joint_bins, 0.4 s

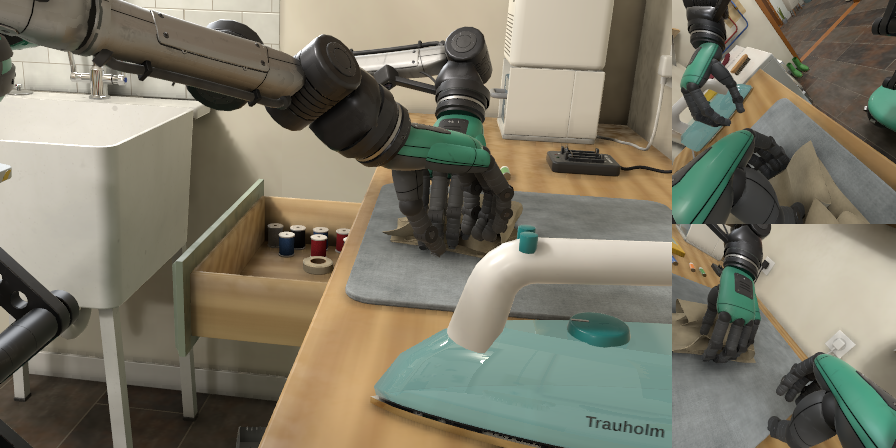R joints 101 38 -107 93 -127 25 -133, 627 -30 247, 27 19 -94, 76 55 34, 26, tips 15 26 125, 21 67 125, 4 67 125, -12 68 122, -27 70 109. L joints 69 15 -32 45 73 -95 -85, 608 133 196, 3 -2 -100, 17 99 -2, 49, tips 16 -14 124, 21 -79 126, 4 -79 125, -13 -78 122, -27 -81 109. Torso joints 243. Camera 607 -719 471, -13 94 -31, 99 15 3

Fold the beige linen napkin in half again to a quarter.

128 129 128 129 127 128 129 70 128 128 128 128 128 128 128 128 128 128 128 128 128 128 128 133 127 128 120 128 127 124 157 128 128 129 128 128 128 128 128 128 128 128 128 128 128 128 128
